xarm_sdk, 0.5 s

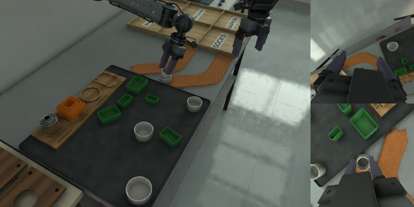R 194 -277 76, 7 -40 -92, -99 -14 -1, 43. L 390 -38 231, 0 0 -100, 0 -100 0, 94. Base. Camera 992 -665 744, -65 28 -71, 39 92 0
right.set_servo_cartesian([194.4, -276.8, 76.3, -179.3, -23.7, -82.3])
right.set_gripper_position(385)
left.set_servo_cartesian([390.5, -38.4, 231.3, 180.0, 0.0, 0.0])
left.set_gripper_position(850)
base.move(0.0, 0.0, 0.0)

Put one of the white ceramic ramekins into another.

right.set_servo_cartesian([194.8, -280.6, 70.9, -179.3, -19.1, -82.3])
right.set_gripper_position(322)
left.set_servo_cartesian([390.2, -38.3, 231.2, 180.0, 0.0, 0.0])
